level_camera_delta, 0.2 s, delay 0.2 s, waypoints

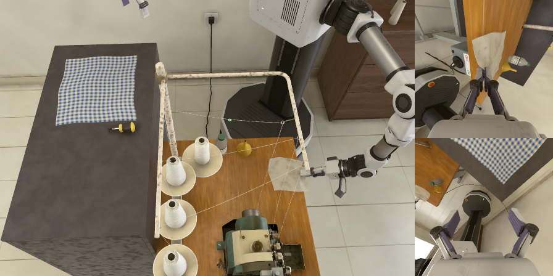R -237 727 936, 7 100 -6, -70 9 71, 96. L 375 1184 562, -85 52 11, -52 -85 -2, 2. Camera 1196, 0 85 52, 100 0 0

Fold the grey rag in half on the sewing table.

R500500501500500501500 L487479501501502465498
